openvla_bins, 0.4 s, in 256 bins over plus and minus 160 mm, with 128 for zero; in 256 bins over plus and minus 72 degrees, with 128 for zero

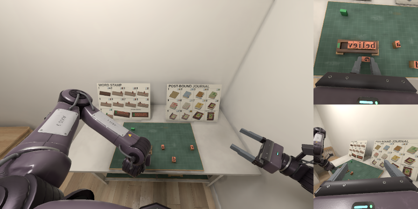R 348 145 441, -67 -42 61, 75 -40 54, 110. L -82 292 597, 3 30 95, 100 5 -5, 25. Base. Camera 1475, 0 -76 -66

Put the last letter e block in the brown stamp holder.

127 128 128 128 128 128 255 120 116 122 128 149 146 0 128 128 128
